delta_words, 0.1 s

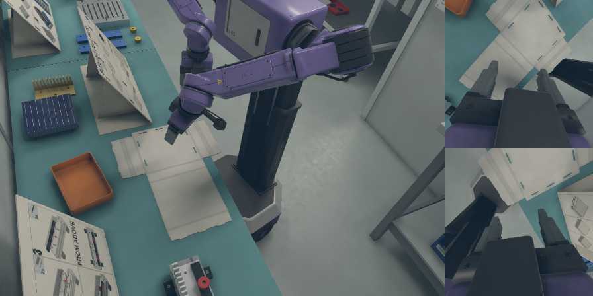R -19 762 926, -4 100 0, -100 -4 -9, 68. L -53 736 704, -24 93 28, 53 -11 84, 73. Base. Camera 1820, 7 75 66, 100 -10 0

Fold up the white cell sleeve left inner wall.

R right 21 down 38 near 5 tipnear 1 ccw 5 tipleft 4 L left 3 down 36 away 12 tipaway 1 cw 10 tipleft 4 B500500500
